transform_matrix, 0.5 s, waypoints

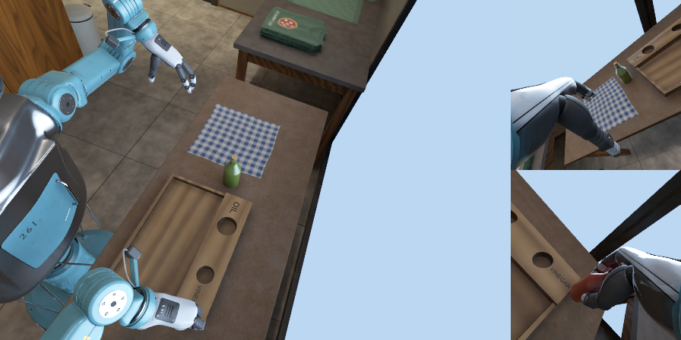R 548 -144 131, 0 0 -100, 100 0 0, 37, tips 15 20 124, 21 71 126, 4 71 125. L 336 424 255, 0 0 -100, -100 0 0, 96, tips 15 12 123, 21 -106 124, 4 -106 125. Base. Camera 618 -215 827, 2 58 -82, 97 18 15
right matrix: 0.000 1.000 -0.003 0.548 1.000 0.000 0.000 -0.144 0.000 -0.003 -1.000 0.131; gripper: 0.037; thumb: 0.015 0.020 0.124; index: 0.021 0.071 0.126; middle: 0.004 0.071 0.125
left matrix: 0.000 -1.000 0.000 0.336 -1.000 0.000 0.001 0.424 -0.001 0.000 -1.000 0.255; gripper: 0.096; thumb: 0.015 0.012 0.123; index: 0.021 -0.106 0.124; middle: 0.004 -0.106 0.125
base: 0.000 0.000 0.000

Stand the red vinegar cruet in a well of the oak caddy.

right matrix: 0.000 1.000 0.000 0.569 1.000 0.000 0.000 -0.047 0.000 0.000 -1.000 0.124; gripper: 0.022; thumb: 0.017 0.040 0.119; index: 0.020 0.057 0.122; middle: 0.004 0.066 0.123
left matrix: 0.000 -1.000 0.000 0.336 -1.000 0.000 0.000 0.424 0.000 0.000 -1.000 0.255
